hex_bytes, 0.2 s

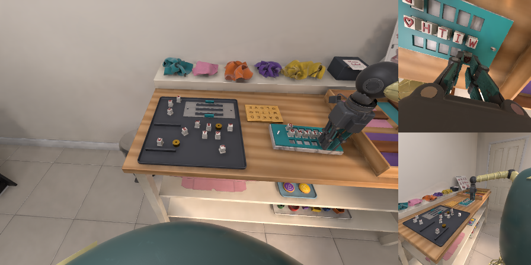R 441 458 385, 0 100 0, 99 0 -12, 15. Camera 1353, 0 73 68, 100 0 0

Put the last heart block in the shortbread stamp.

8097FB80480580D805BB5
